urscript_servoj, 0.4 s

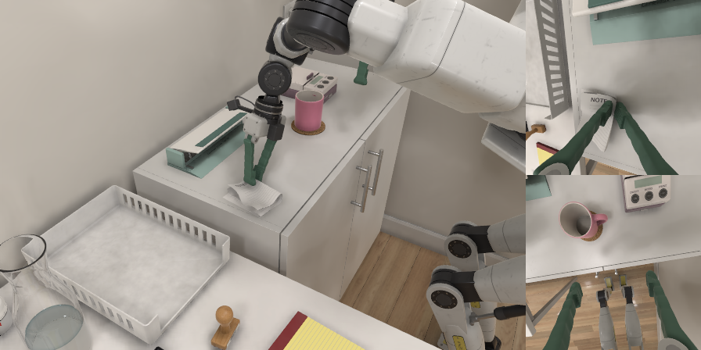R joints 166 7 -110 104 -66 34 -172, 511 -44 983, 0 0 -100, 0 -100 0, 124. L joints 150 23 -132 94 -71 10 -36, 638 338 820, 6 29 -95, -17 -94 -30, 5. Torso joints 291. Camera 170 1058 1469, 42 -68 -60, -85 -52 0
servoj([2.8926, 0.1293, -1.9173, 1.8228, -1.1511, 0.5990, -3.0107]) # right
rq_move(0) # right
servoj([2.6188, 0.4004, -2.3073, 1.6348, -1.2434, 0.1703, -0.6218]) # left
rq_move(246) # left
set_torso([0.291])

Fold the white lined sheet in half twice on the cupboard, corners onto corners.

servoj([2.8927, 0.1298, -1.9170, 1.8237, -1.1511, 0.5987, -3.0102]) # right
servoj([2.6474, 0.3694, -2.3063, 1.6354, -1.2931, 0.1808, -0.6123]) # left
rq_move(184) # left
